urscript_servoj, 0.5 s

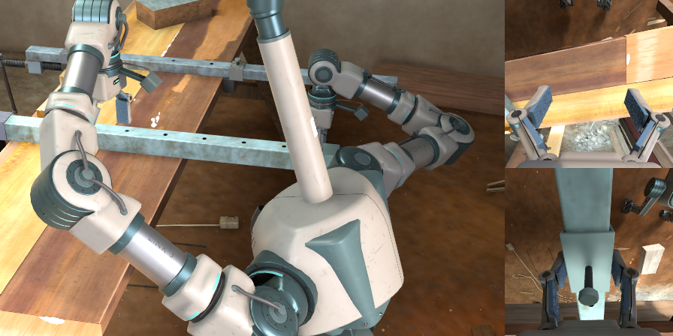R joints -51 62 98 134 102 -116 6, 239 -492 839, 1 0 -100, -22 98 0, 55. L joints 147 16 -81 78 -54 115 -107, 452 38 1107, 0 0 -100, 0 100 0, 96. Torso joints 136. Base. Camera -283 1113 1825, 34 -78 -52, -92 -40 1
servoj([-0.8892, 1.0882, 1.7114, 2.3408, 1.7782, -2.0222, 0.0988]) # right
rq_move(110) # right
servoj([2.5659, 0.2877, -1.4112, 1.3562, -0.9440, 2.0071, -1.8734]) # left
rq_move(0) # left
set_torso([0.136])
set_base([0.000, 0.000, 0.0000])

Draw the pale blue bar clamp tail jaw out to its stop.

servoj([-0.9511, 1.0065, 1.7930, 2.3585, 1.8060, -2.0224, 0.0350]) # right
rq_move(126) # right
servoj([2.5806, 0.2860, -1.4131, 1.3550, -0.9360, 2.0083, -1.8708]) # left
set_torso([0.134])
set_base([0.000, 0.000, 0.0004])
